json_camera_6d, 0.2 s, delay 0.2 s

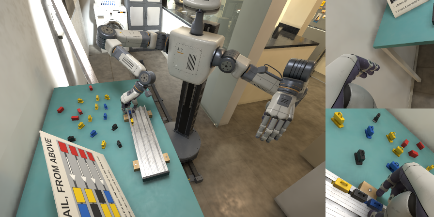R -186 16 902, -7 75 65, -95 14 -27, 14, tips 15 26 124, 15 68 126, 7 43 70, -10 40 65, -22 39 58. L 374 66 606, -7 75 66, 54 -53 66, 96, tips 15 12 123, 21 -106 124, 4 -106 125, -13 -107 122, -28 -104 102. Base. Camera 663, 7 -75 -66
{"right": {"position": [-0.186, 0.016, 0.902], "rotation": [0.294, 0.643, -0.707, -0.953, 0.143, -0.267], "gripper": 0.014, "thumb": [0.015, 0.026, 0.124], "index": [0.015, 0.068, 0.126], "middle": [0.007, 0.043, 0.070], "ring": [-0.010, 0.040, 0.065], "little": [-0.022, 0.039, 0.058]}, "left": {"position": [0.374, 0.066, 0.606], "rotation": [-0.839, -0.399, 0.371, 0.540, -0.526, 0.657], "gripper": 0.096, "thumb": [0.015, 0.012, 0.123], "index": [0.021, -0.106, 0.124], "middle": [0.004, -0.106, 0.125], "ring": [-0.013, -0.107, 0.122], "little": [-0.028, -0.104, 0.102]}, "base": [0.000, 0.000, 0.000]}

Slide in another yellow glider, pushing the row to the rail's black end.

{"right": {"position": [-0.216, -0.025, 0.903], "rotation": [0.432, 0.615, -0.659, -0.899, 0.236, -0.369], "gripper": 0.014, "thumb": [0.015, 0.026, 0.124], "index": [0.015, 0.067, 0.126], "middle": [0.007, 0.043, 0.073], "ring": [-0.010, 0.040, 0.065], "little": [-0.022, 0.039, 0.060]}, "left": {"position": [0.374, 0.066, 0.606], "rotation": [-0.839, -0.399, 0.371, 0.540, -0.526, 0.657], "gripper": 0.096, "thumb": [0.015, 0.012, 0.123], "index": [0.021, -0.106, 0.124], "middle": [0.004, -0.106, 0.125], "ring": [-0.013, -0.107, 0.122], "little": [-0.028, -0.104, 0.102]}, "base": [0.000, 0.000, 0.000]}
